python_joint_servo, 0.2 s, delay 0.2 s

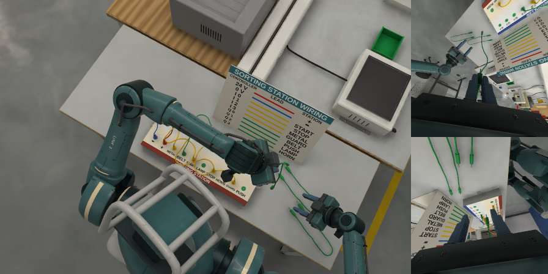R joints 77 91 -95 110 125 -59 -79, 357 -328 196, 9 64 -77, -99 14 0, 48. L joints 132 2 -84 93 111 -71 46, 337 -161 514, 32 -41 -86, 79 62 0, 10. Torso joints 475. Base. Camera 57 -96 1511, 25 13 -96, 49 -87 1
right.servo_j([1.345, 1.593, -1.662, 1.928, 2.182, -1.026, -1.385])
right.gripper.move(0.048)
left.servo_j([2.303, 0.043, -1.468, 1.629, 1.933, -1.242, 0.800])
left.gripper.move(0.010)
torso.move(0.475)
base.move(0.000, 0.000, 0.000)

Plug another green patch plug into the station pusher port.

right.servo_j([1.325, 1.539, -1.659, 1.986, 2.130, -0.965, -1.305])
right.gripper.move(0.032)
left.servo_j([2.301, 0.044, -1.467, 1.629, 1.933, -1.242, 0.795])
left.gripper.move(0.000)
